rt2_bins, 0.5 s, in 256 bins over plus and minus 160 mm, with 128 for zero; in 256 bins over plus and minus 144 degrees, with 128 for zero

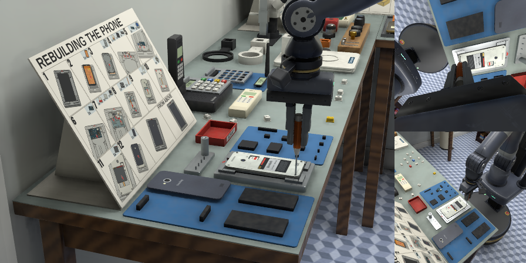R 428 58 96, 0 0 -100, 100 7 0, 13. Base. Camera 253 1055 537, 32 -86 -39, -94 -34 -2

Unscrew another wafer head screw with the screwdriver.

0 129 128 128 128 128 181 255 128 128 128
